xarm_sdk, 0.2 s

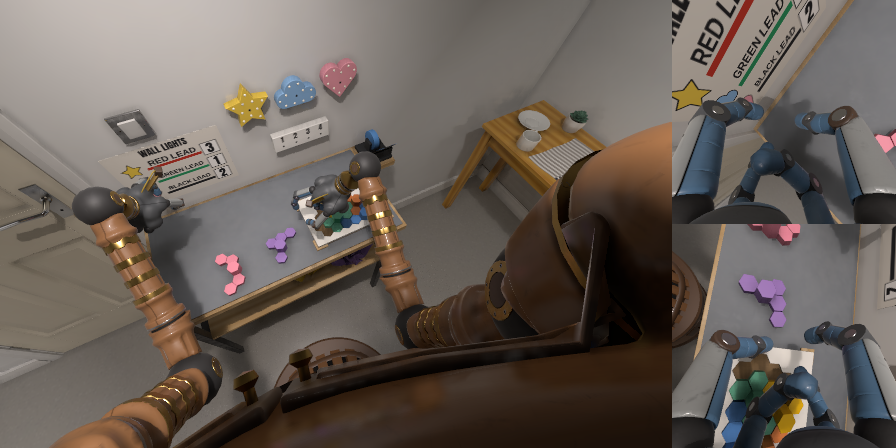R 595 -132 124, 24 50 -83, 90 -44 0, 50, tips 0 -35 179, 52 0 179, 0 35 179, 26 0 113. L 727 303 193, 54 -4 -84, -8 -100 0, 50, tips 0 35 179, 52 0 179, 0 -35 179, 26 0 113. Base. Camera 98 -24 916, 46 -18 -87, -36 -93 0
right.set_servo_cartesian([594.8, -131.8, 123.7, -179.7, -33.8, 63.4])
right.set_gripper_position(218)
right.move_thumb(0.0, -34.9, 178.7)
right.move_index(52.2, -0.1, 179.0)
right.move_middle(0.2, 34.7, 179.3)
right.move_ring(26.1, -0.1, 113.2)
left.set_servo_cartesian([726.7, 302.6, 192.7, 179.8, -32.8, -4.3])
left.set_gripper_position(217)
left.move_thumb(0.0, 34.8, 178.5)
left.move_index(52.2, 0.0, 179.3)
left.move_middle(0.3, -34.8, 179.4)
left.move_ring(25.7, 0.0, 113.3)
base.move(0.0, 0.0, 0.0)

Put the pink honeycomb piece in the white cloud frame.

right.set_servo_cartesian([589.3, -103.4, 122.9, -179.7, -33.8, 72.9])
right.set_gripper_position(220)
right.move_thumb(0.0, -35.0, 178.8)
right.move_index(53.0, -0.1, 179.5)
right.move_middle(0.6, 34.8, 179.2)
right.move_ring(26.0, -0.1, 113.9)
left.set_servo_cartesian([726.6, 302.5, 192.8, 179.8, -32.8, -4.3])
left.set_gripper_position(220)
left.move_index(51.9, 0.0, 179.2)
left.move_middle(0.3, -34.7, 179.5)
left.move_ring(25.7, 0.0, 113.0)
base.move(0.2, 0.0, 0.0)
